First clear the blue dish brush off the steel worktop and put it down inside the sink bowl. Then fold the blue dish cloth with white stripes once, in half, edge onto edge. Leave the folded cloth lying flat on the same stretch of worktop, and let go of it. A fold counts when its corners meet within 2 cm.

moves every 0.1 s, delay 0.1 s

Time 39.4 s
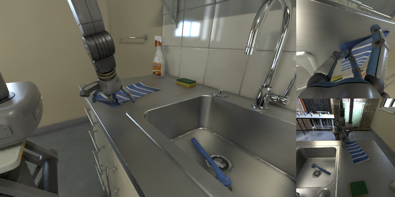C522 R464557377499589546498454589000t500502622i576500621m500510626r424500622e441442339

hold
R500499499
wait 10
R501499503500499500500
R502499506500497500500
R503499507501496500500
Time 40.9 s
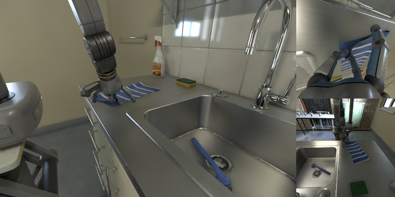C522 R464557378498589546497454589000t500502622i576500621m500510626r424500622e441443339

R502499506501497500500
R501499503
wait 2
R500499499
R500499499499500500500t500525479m500458461
R499498498498500500500t500508492i505500498m500473479r495500498
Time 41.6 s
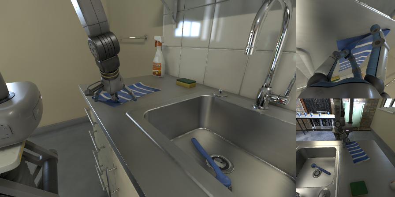C522 R465557380496589546494454588000t500502622i576500621m500510626r424500622e442444340

R499497497496500500500t500481503i511500494m500506497r486500492
R499497496495500500500t500453505i515500491m500544499r485500490
R499497496495500499500t500436500m500554497r486500490
R499497497495499499500t500451497i509500493m500547498r491500493
R498498496495500500500t500462494i507500495m500524496r493500495
